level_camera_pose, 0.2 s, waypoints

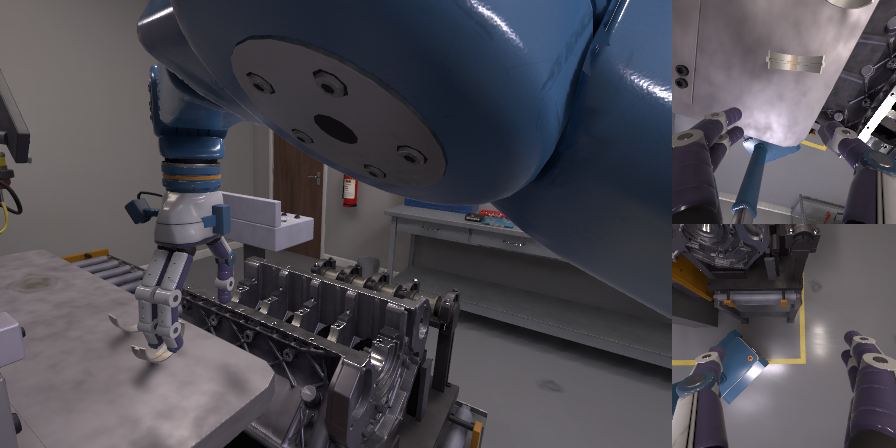R 663 163 631, -36 90 25, 51 -3 86, 126, tips 0 -75 146, 12 74 147, -12 74 147. L -156 202 373, -1 100 0, 26 0 97, 92, tips 0 55 146, 12 -54 147, -12 -54 147. Camera 730, 1 23 97, 100 -5 0
R666541408464590525551497586126t500500500i500500500m500500500 L461550343499600500526500597092t500500500i500500500m500500500

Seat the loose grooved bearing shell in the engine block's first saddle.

L461551343499600500526500597092t500499500
